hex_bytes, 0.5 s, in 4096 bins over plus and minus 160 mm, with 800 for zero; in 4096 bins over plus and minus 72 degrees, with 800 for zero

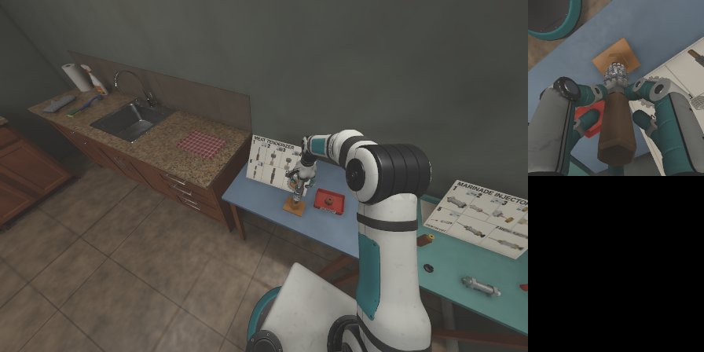R 190 723 524, 0 100 0, 40 0 92, 44, tips 0 -30 147, 28 -9 146, 17 24 147, -18 24 147, -29 -10 146. Base. Camera 982, 0 79 62, 100 0 0

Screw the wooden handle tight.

8008057F08037F61ABB8B800800800800800800800800800800800800800800800800800800
